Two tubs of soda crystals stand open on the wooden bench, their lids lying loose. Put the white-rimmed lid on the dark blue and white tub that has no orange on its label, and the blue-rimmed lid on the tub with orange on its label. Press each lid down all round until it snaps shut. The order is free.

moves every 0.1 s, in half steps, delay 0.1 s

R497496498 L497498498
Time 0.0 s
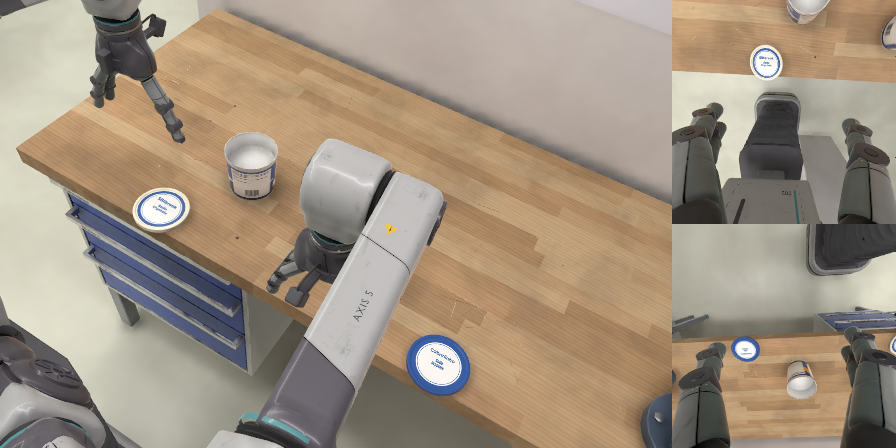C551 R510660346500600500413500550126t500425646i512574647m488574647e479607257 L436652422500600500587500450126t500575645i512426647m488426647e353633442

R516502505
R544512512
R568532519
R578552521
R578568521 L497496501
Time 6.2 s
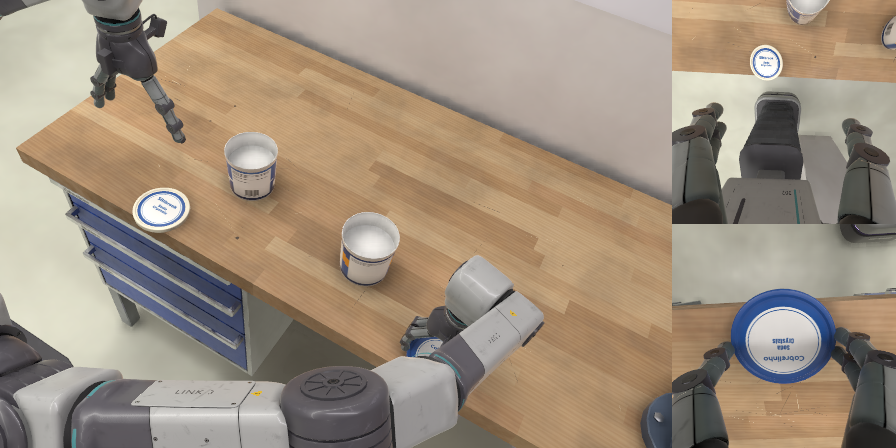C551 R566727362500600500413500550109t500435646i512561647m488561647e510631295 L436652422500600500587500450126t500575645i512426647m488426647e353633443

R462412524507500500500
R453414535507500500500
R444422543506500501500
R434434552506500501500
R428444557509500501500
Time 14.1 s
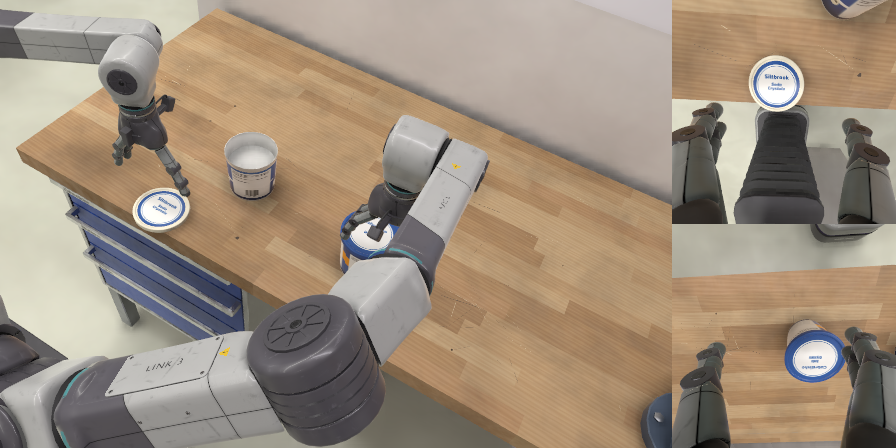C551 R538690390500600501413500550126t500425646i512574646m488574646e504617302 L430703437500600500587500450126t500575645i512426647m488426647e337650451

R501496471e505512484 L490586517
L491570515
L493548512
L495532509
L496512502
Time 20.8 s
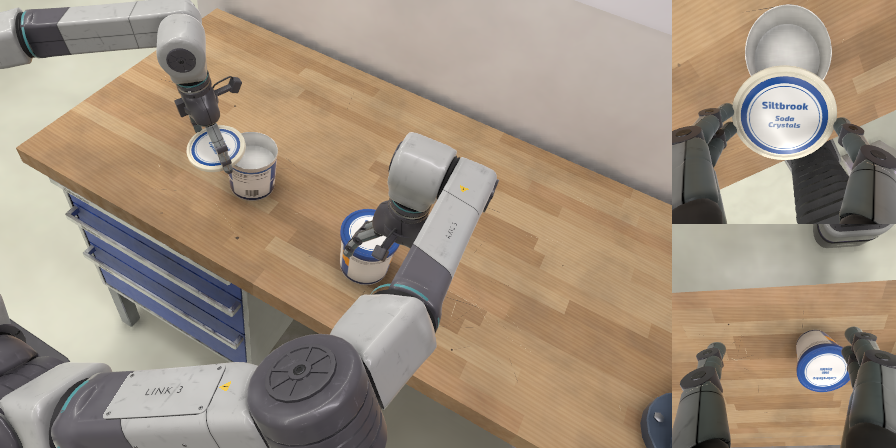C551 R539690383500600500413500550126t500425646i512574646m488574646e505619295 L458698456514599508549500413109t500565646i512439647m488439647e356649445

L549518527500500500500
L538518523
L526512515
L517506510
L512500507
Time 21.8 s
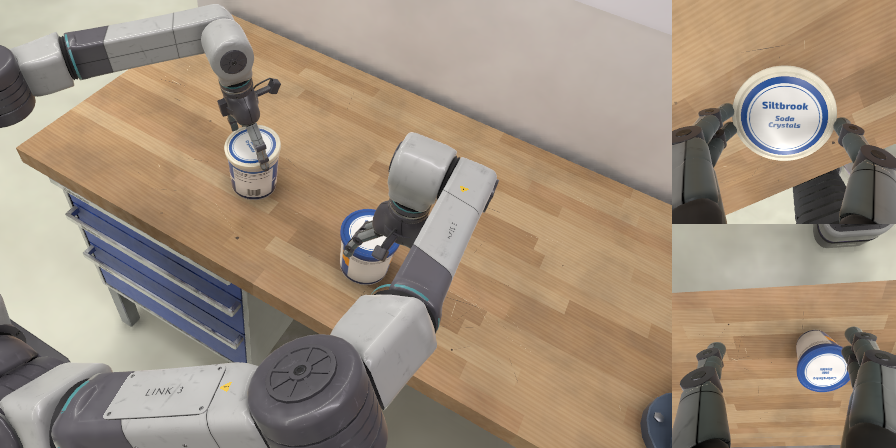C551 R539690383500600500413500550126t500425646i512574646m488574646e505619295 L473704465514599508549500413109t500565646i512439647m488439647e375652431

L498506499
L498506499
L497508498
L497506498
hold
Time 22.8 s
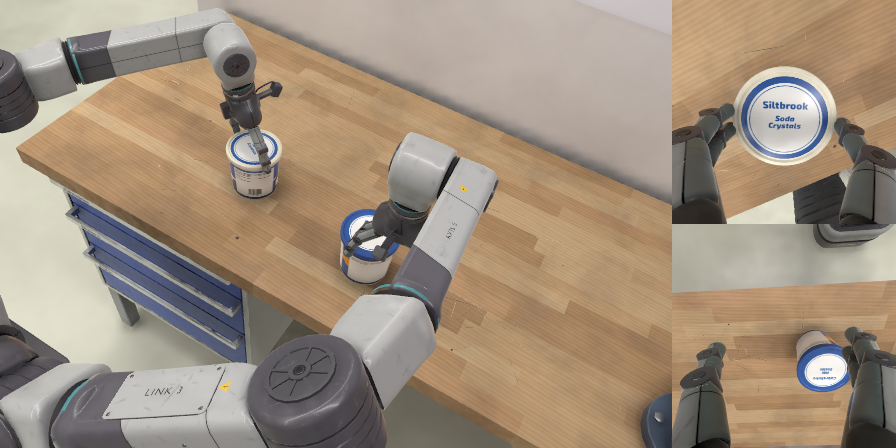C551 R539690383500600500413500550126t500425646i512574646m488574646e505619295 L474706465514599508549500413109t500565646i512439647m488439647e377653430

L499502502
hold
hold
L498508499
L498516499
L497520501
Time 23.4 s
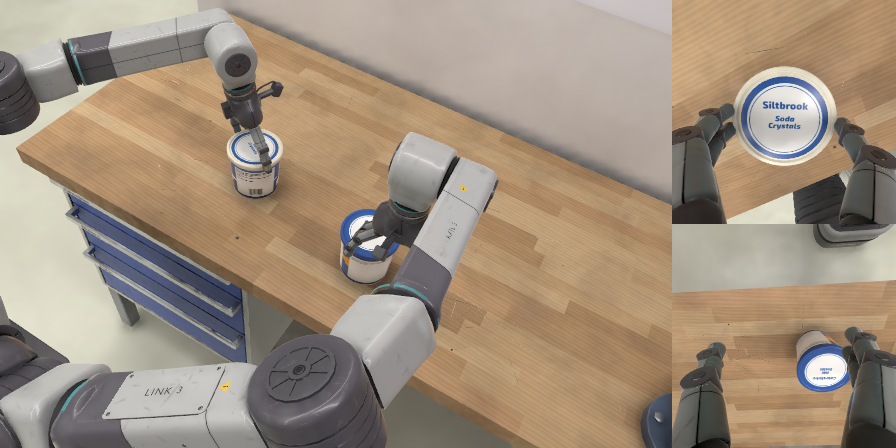C551 R539690383500600500413500550126t500425646i512574646m488574646e505619295 L475707465514599508549500413109t500565646i512439647m488439647e378653429

L497522501
L497520501
hold
hold
L497508501
L497500501
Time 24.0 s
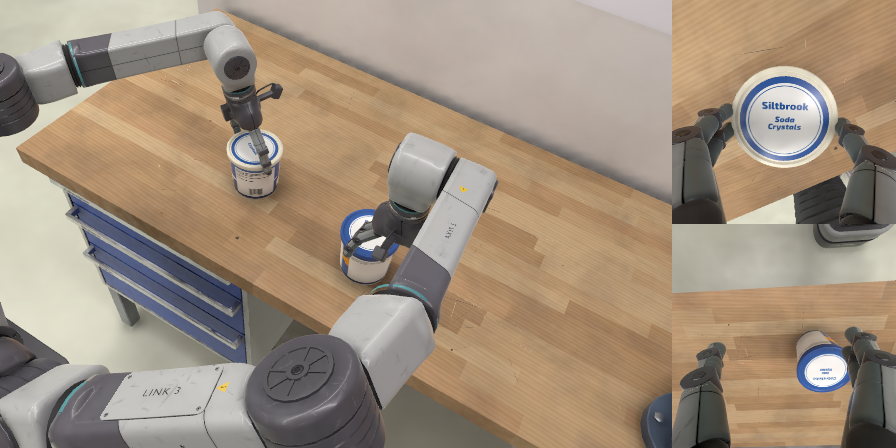C551 R539690383500600500413500550126t500425646i512574646m488574646e505619296 L475707465514599508549500413109t500565646i512439647m488439646e378653429

L497494501
L497490501
L497490498
hold
hold
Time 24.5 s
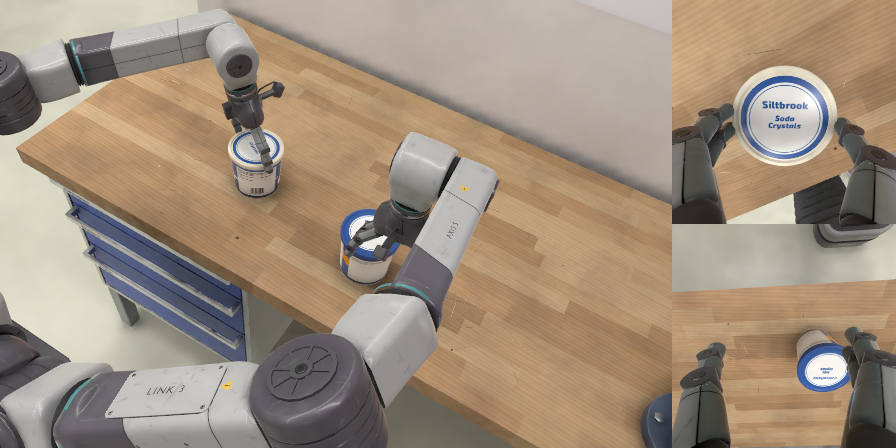C551 R539690384500600500413500550126t500425646i512574646m488574646e505619295 L475707466513599508549500413109t500565646i512439647m488439647e378653429

hold
L493496496t500470502i500524501m500524501
L495498497t500490502i500508501m500508501
L494498499t500501500i500499500m500499500
Lt500501500i500499500m500499500
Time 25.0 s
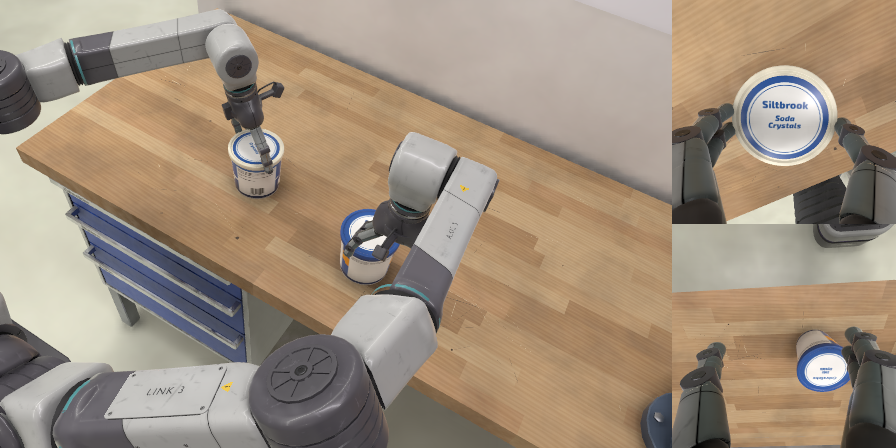C551 R539690383500600500413500550126t500425646i512574646m488574646e505619295 L475707466514599508549500413110t500566646i512438647m488439647e377653429

Lt500501500i500498500m500498500
Lt500501500i500498500m500498500
Lt500504500i500494500m500494500
Lt500509499i500490500m500490500
L493498496t500507500m500491500
Lt500503500
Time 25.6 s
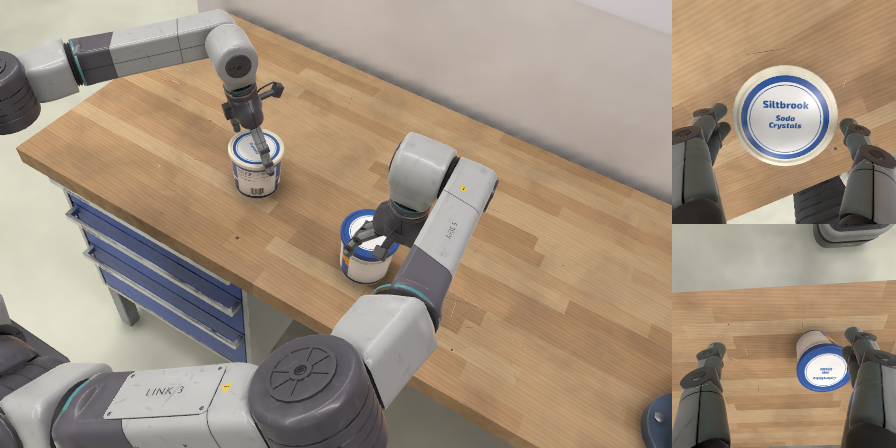C551 R539690383500600500413500550126t500425646i512574646m488574646e505619295 L475707466514599508549500413126t500574645i512428646m488429646e377653429

L492498498
hold
hold
hold
L495486497
L495474497
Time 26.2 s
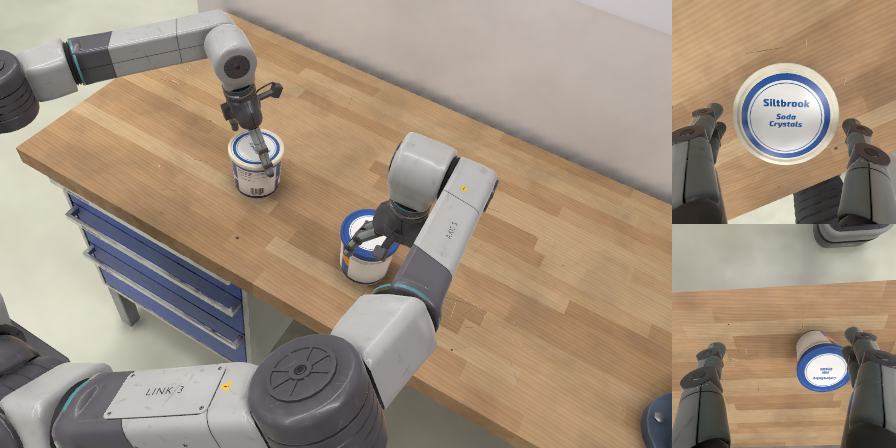C551 R539690383500600500413500550126t500425646i512574646m488574646e505619295 L474707466514599508549500413126t500576645i512426646m488426646e377653430

L490460497
L482448494
L465432496
L446422493
L425424493
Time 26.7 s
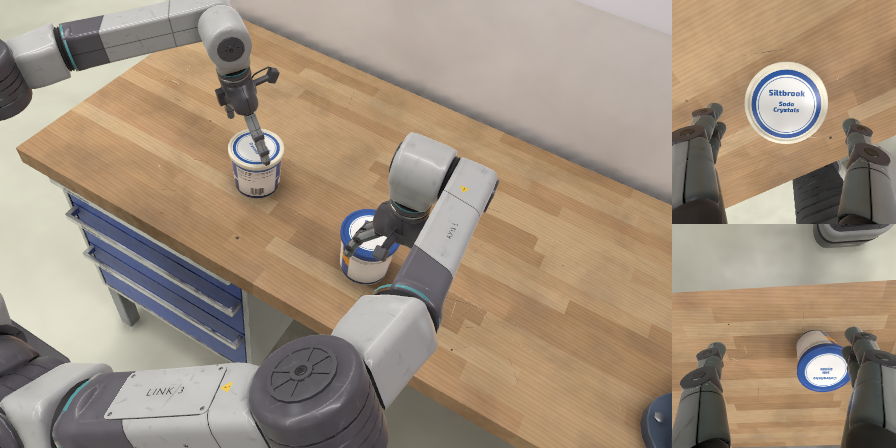C551 R539690383500600500413500550126t500425646i512574646m488574646e505619295 L471696465514599508549500413126t500576645i512426646m488426646e373648433

L411438489
L414462488
L425478490
L453490493
hold
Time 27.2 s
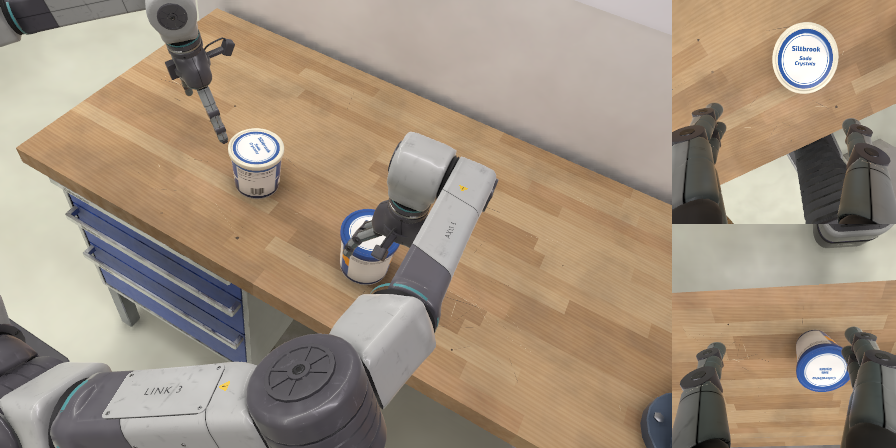C551 R539690383500600500413500550126t500425646i512574646m488574646e505619295 L451683463515599509549500413126t500576645i512426646m488426646e351642446

hold
hold
hold
hold
hold
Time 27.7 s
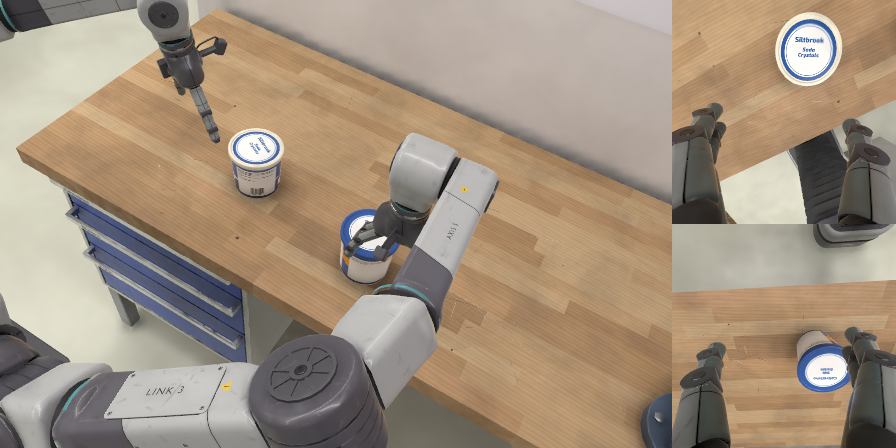C551 R539690383500600500413500550126t500425646i512574646m488574646e505619295 L450683462514599508549500413126t500576645i512426646m488426646e349642447

L497498501
hold
hold
hold
hold
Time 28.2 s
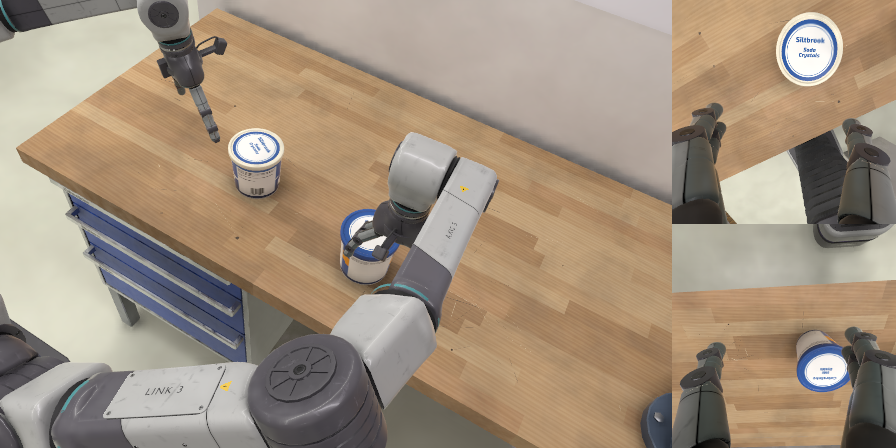C551 R539690383500600500413500550126t500425646i512574646m488574646e505619295 L450683463514599508549500413126t500576645i512426646m488426646e349642446

hold
hold
hold
hold
hold
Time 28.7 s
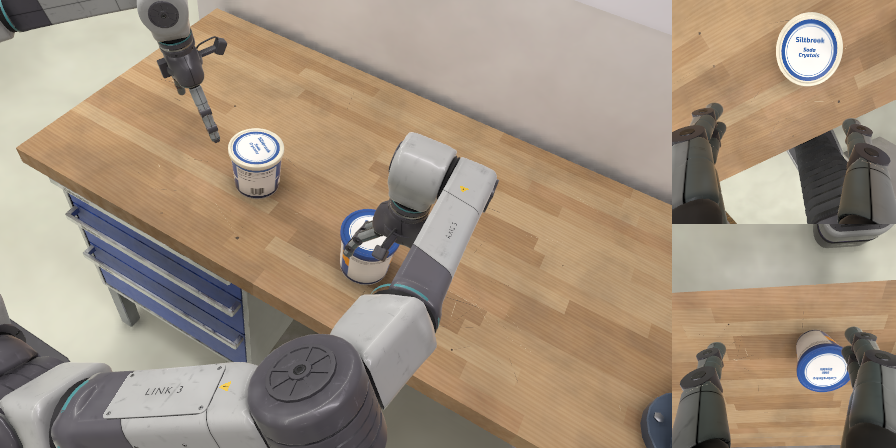C551 R539690383500600500413500550126t500425646i512574646m488574646e505619295 L450683462514599508549500413126t500576645i512426646m488426646e349642446

hold
hold
hold
hold
hold
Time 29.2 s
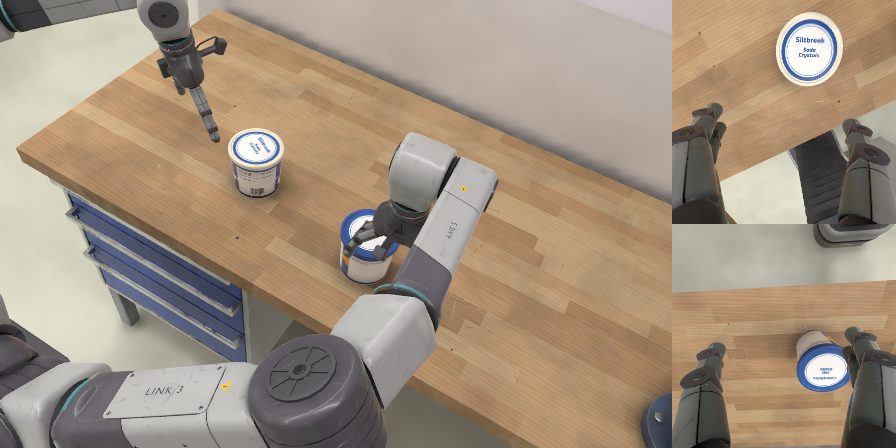C551 R539690383500600500413500550126t500425646i512574646m488574646e505619295 L450683462514599508549500413126t500576645i512426646m488426646e349642446

done
